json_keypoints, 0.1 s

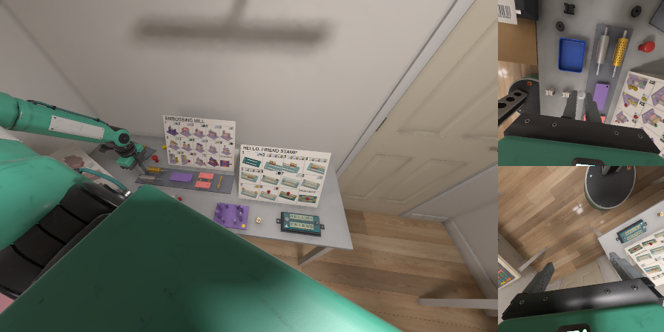R 406 -410 495, 0 0 -100, 0 100 0, 110. L 293 702 199, 0 0 -100, 95 32 0, 16. Base. Head 29 52. Camera 120 37 825, 54 30 -78, 48 -88 0
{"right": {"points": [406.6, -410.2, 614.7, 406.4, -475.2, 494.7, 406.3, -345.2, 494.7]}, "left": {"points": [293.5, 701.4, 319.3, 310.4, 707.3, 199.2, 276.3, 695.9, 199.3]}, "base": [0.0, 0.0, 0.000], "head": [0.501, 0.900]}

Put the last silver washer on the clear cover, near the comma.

{"right": {"points": [406.6, -410.2, 614.8, 406.3, -475.2, 494.8, 406.2, -345.2, 494.8]}, "left": {"points": [304.6, 651.9, 319.7, 314.1, 654.7, 199.7, 295.1, 648.4, 199.7]}, "base": [-0.1, -0.1, 0.000]}
